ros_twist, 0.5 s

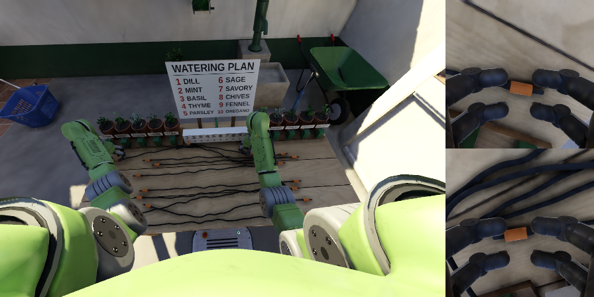R 501 -179 29, -1 -4 -100, 42 91 -4, 20, tips 18 -18 131, 18 18 131, -18 18 131, -18 -18 131. L 501 543 28, 0 2 -100, -44 90 2, 20, tips 19 18 131, 18 -18 131, -18 -18 131, -18 18 131. Base. Camera 102 -2 738, 53 -3 -85, -6 -100 0

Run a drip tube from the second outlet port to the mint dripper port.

right_twist: {linear: {x: -0.004, y: 0.012, z: 0.002}, angular: {x: 0.05, y: -0.02, z: -0.66}}
right_gripper: {position: 0.020}
right_thumb: {thumb_x: 0.000, thumb_y: 0.000, thumb_z: 0.000}
right_index: {index_x: 0.000, index_y: 0.000, index_z: 0.000}
right_middle: {middle_x: 0.000, middle_y: 0.000, middle_z: 0.000}
right_ring: {ring_x: 0.000, ring_y: 0.000, ring_z: 0.000}
left_twist: {linear: {x: -0.001, y: -0.008, z: 0.000}, angular: {x: -0.04, y: 0.01, z: 0.65}}
left_gripper: {position: 0.020}
left_thumb: {thumb_x: 0.000, thumb_y: 0.000, thumb_z: 0.000}
left_index: {index_x: 0.000, index_y: 0.000, index_z: 0.000}
left_middle: {middle_x: 0.000, middle_y: 0.000, middle_z: 0.000}
left_ring: {ring_x: 0.000, ring_y: 0.000, ring_z: 0.000}
cmd_vel: {linear: {x: 0.000, y: 0.000}, angular: {z: 0.000}}
